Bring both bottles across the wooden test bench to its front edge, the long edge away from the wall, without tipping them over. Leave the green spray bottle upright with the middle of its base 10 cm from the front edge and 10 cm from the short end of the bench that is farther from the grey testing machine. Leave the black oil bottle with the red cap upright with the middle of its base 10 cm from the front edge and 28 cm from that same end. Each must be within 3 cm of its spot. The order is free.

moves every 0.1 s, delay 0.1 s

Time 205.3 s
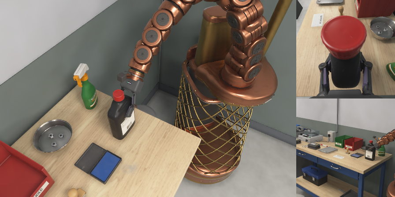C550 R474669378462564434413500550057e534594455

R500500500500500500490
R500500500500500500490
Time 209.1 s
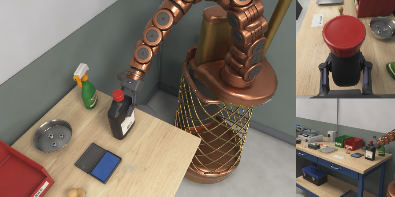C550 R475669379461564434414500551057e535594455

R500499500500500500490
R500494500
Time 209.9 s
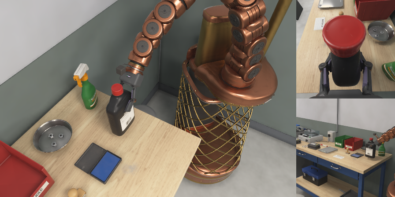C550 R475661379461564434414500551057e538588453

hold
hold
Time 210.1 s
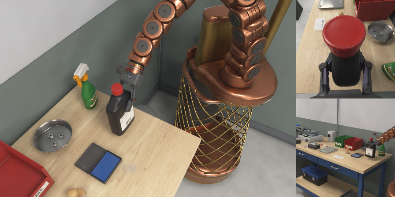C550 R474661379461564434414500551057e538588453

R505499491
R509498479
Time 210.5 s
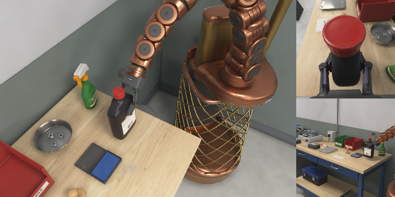C550 R476661374461564434414500551057e538587450

R519499454
R521498453
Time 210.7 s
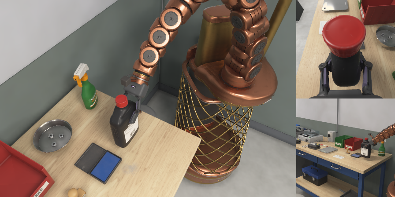C550 R480661363461564434414500551057e539586443

R520498453
R518498454
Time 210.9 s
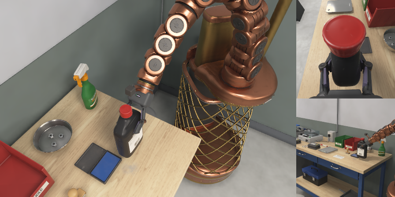C550 R483661355461565434414500551057e541586434

R519499454
R521501454
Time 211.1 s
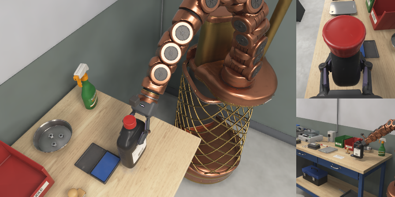C550 R488661343461565434414500551057e543585425

R521504454
R519507456
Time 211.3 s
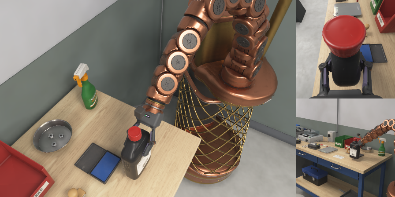C550 R492662333461564434414500551057e545585416

R516511464
R512513475
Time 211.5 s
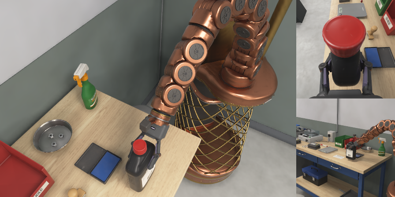C550 R496664324461565434414500551057e548586407

R506511488
R503509496
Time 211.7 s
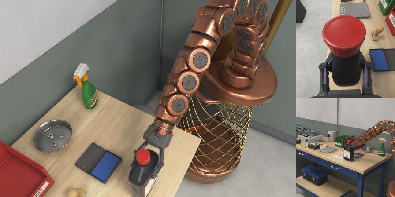C550 R498667319461564434414500551057e549589401

R501505500
hold
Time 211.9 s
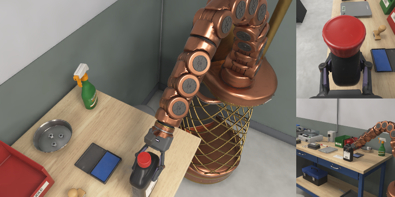C550 R498669319461564434414500551057e548590400

hold
hold
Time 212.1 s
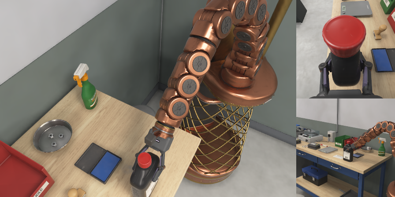C550 R498669319461564434414500551057e548591400

hold
R500500500500500500539
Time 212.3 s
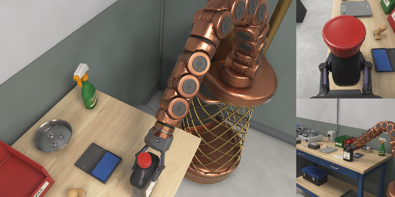C550 R498669319461564434414500551057e548591400

hold
hold
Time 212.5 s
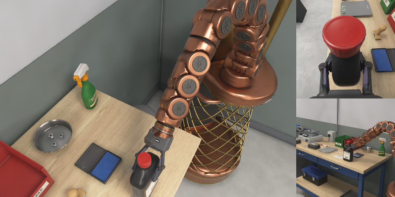C550 R498669319461564434414500551059e548591400

hold
hold
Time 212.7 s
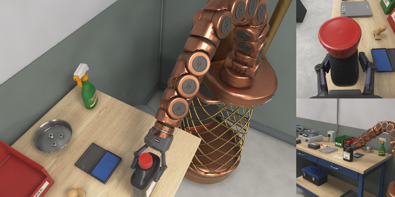C550 R498669319461564434414500551073e548591400

hold
hold
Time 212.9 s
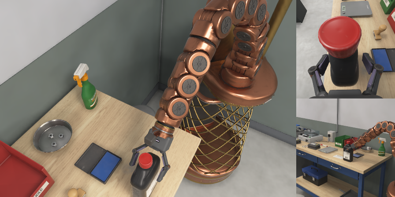C550 R498669319461564434414500551090e548591400

hold
hold
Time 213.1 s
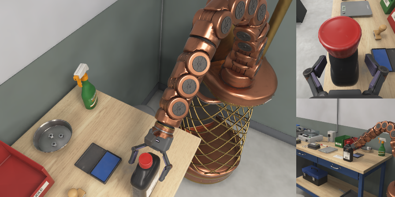C550 R498669319461564434414500551096e548591400

hold
R504493508
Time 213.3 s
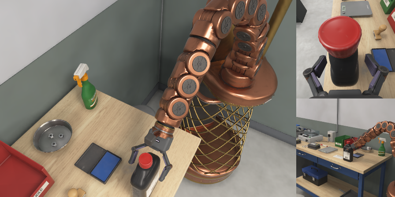C550 R498669319461564434414500551096e548591400

R508485517
R508476527
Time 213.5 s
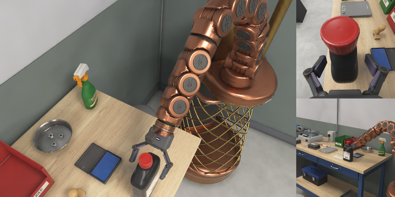C550 R499667321461564434414500551096e548590401

R504473535
R494473542501499500500
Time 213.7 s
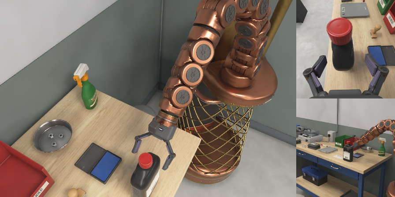C550 R501662327461564434414500551096e551586407

R485476544501498499500
R479481544501497499500
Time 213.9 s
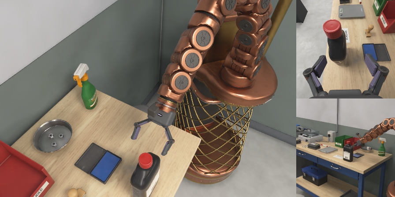C550 R499656336461564433413500550096e552581415

R475483544502496499500e489491537
R473485545502495499500e487493535
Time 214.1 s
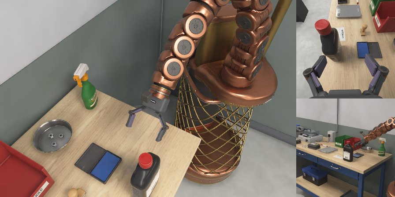C550 R495653345463564433412500548096e551579424

R470486546502495499500e485496535
R468487546501495500500e482499534
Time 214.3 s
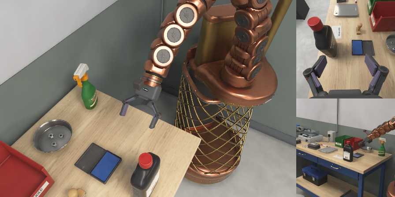C550 R491651352465565433411500546096e548578432

R468489544501494500500
R468489544502494499500
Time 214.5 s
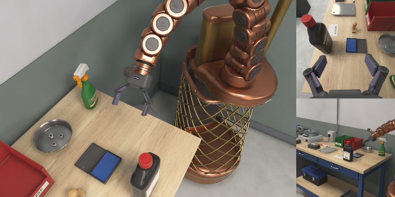C550 R483647364469566432409500542096e545578440

R468490544502495499500
R468491543501495500500
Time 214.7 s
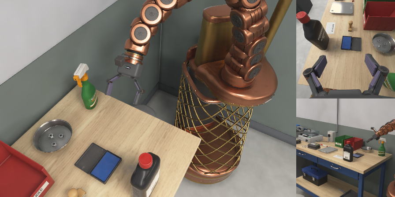C550 R476645374472567431407500538096e541578446

R469492542501495500500
R467491542501496499500
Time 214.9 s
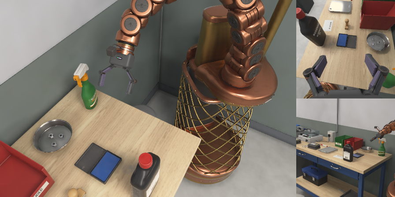C550 R469643383474567431406500534096e536579451

R467492542502496499500
R468492542501495500500
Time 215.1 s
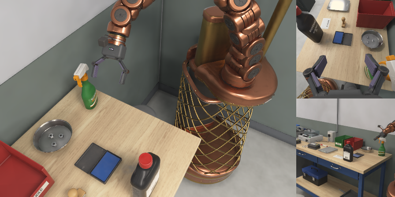C550 R464641390476568430405500532096e532581456

R469492543501495500500e473513511
R468494542501496500500e469512510
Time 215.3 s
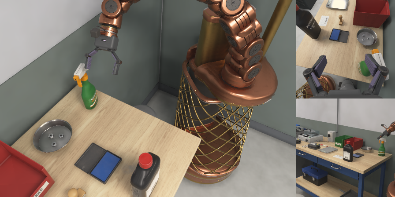C550 R457639399479569430404500528096e527584459

R469495539501496500500e467515510
R474496534501496500500e468518512
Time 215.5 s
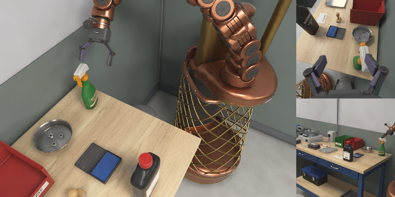C550 R449638411482570430403500525096e520586461

R477495529501496500500e471520514
R480496526500497500500e472524516
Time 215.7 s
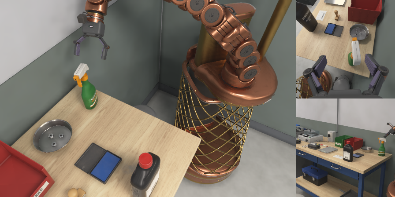C550 R444636418485570431402500522096e514590463

R483498520500498500500e475526514
R486500514500498500500e478528514
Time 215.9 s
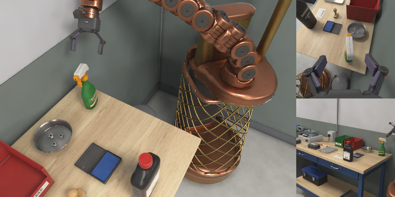C550 R440635424487571431402500519096e508595467

R492502508
hold
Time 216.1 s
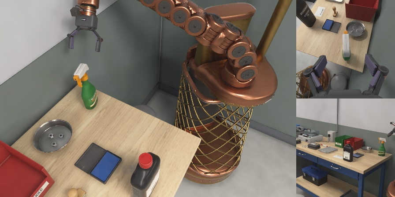C550 R437636427487572431402500518096e503601470

hold
hold
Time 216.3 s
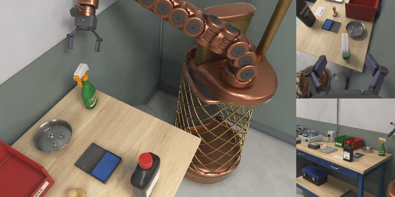C550 R437636427488571431402500518096e502603471

hold
R498506492499500500470
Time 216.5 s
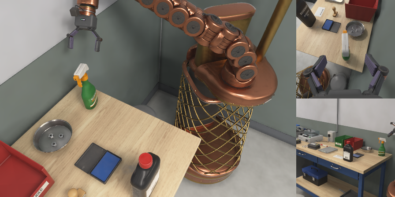C550 R437636427487571431402500518096e502602471

R496513484e500497494
R495522476e499497489
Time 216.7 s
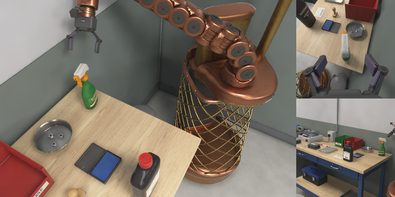C550 R437638425488570430402500518094e502602470

R496526475
R496524475
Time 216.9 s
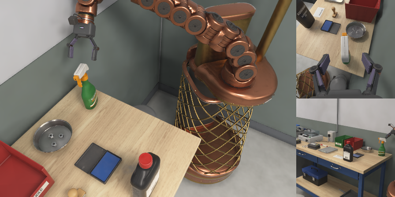C550 R435642420488570430402501518079e502602468

R497517482
R499509490501500501500
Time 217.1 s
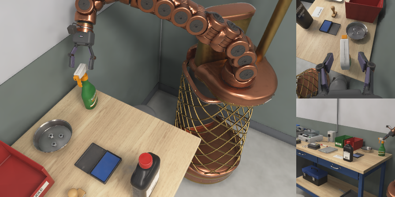C550 R435647415488570430402501518066e501603465

hold
hold
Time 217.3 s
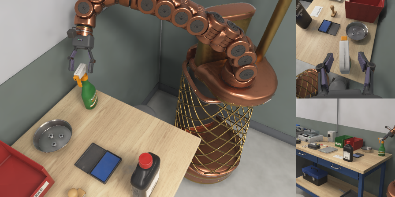C550 R434649413488571430402500518066e501603463

hold
R500500500
R500500500500500500460
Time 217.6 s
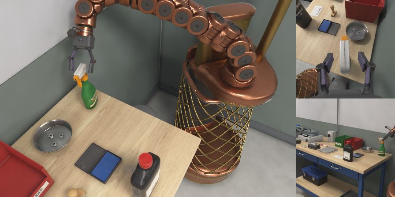C550 R434649413488571430402500518066e501603463

R500500500500500500460
R500499500500500500460
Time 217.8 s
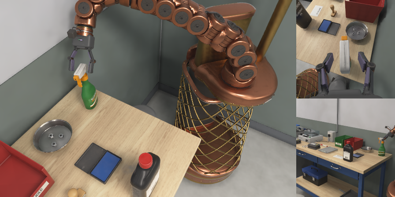C550 R434649413488571430402500518065e501603463

R500500500500500500460
R500500500500500500460
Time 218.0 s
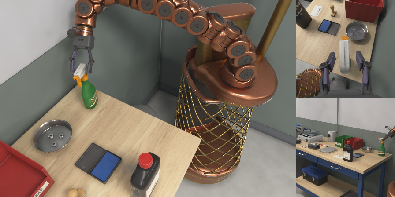C550 R434649413487571430402500518051e501603463

R500500500500500500460
R500500500500500500462
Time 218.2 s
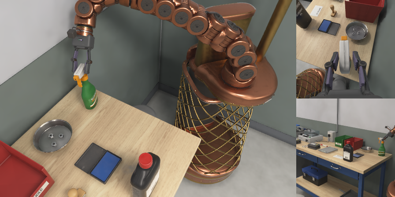C550 R434649413488571430402500518038e501603463

hold
hold
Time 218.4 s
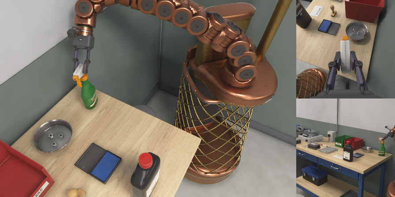C550 R434649413488571430402500518024e501603463

hold
hold
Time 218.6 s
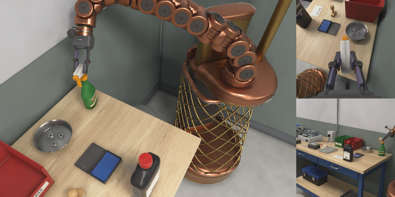C550 R434649413488571430402500518024e501603463

hold
R500496500
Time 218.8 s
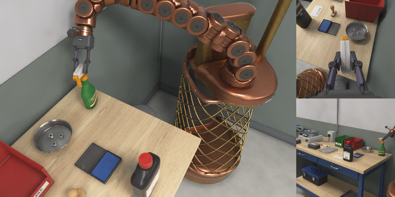C550 R434649413488571430402500518023e501603463

R500488499
R501480499
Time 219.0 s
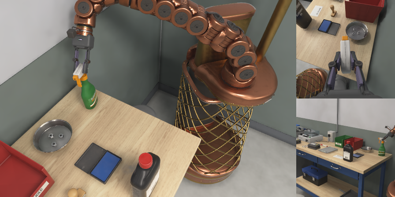C550 R434648413488571431402500518023e501603463

R500479500
R499483500
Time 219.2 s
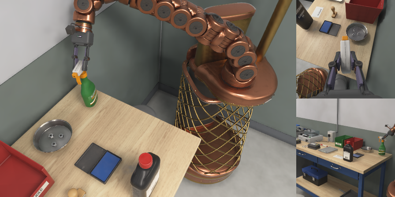C550 R434644413488571431402500518023e500603462

hold
hold
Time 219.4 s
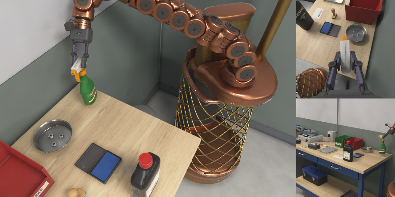C550 R434641413488571431402500518023e500604463

hold
hold
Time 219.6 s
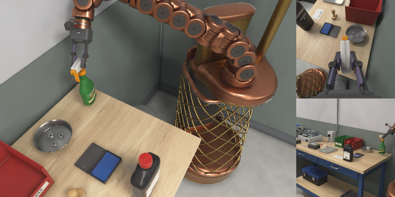C550 R434641413488571431402500518023e500604463

R500498501
R505497498
R513497492
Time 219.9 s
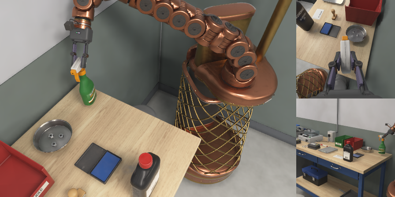C550 R434641413488571431402500518023e500604463

R523497487
R529497484
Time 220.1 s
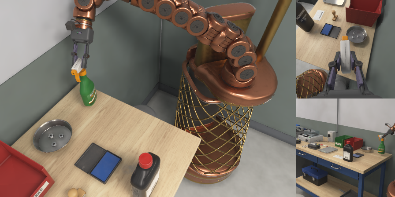C550 R436641411487570430402500517023e503599462

R533497481
R537497478e531476486
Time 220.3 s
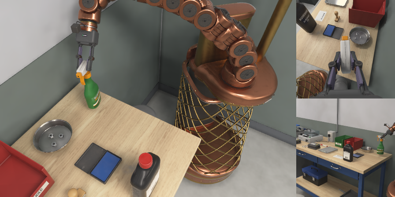C550 R442641408487570430402499518023e509592459

R540497475
R550504473
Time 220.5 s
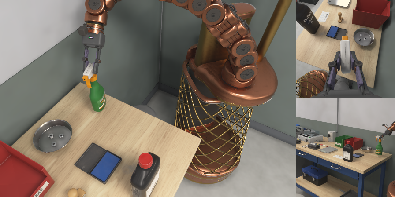C550 R448639403487570430402499518023e514587456

R559508468e544477492
R554502471
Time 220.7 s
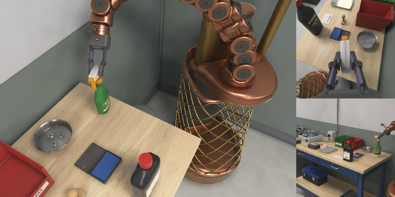C550 R453638400487570429401498517023e522582451

R558505466
R574512453
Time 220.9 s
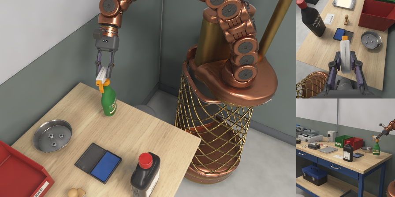C550 R461637396485571431402498519023e528577449

R582510447
R573505454
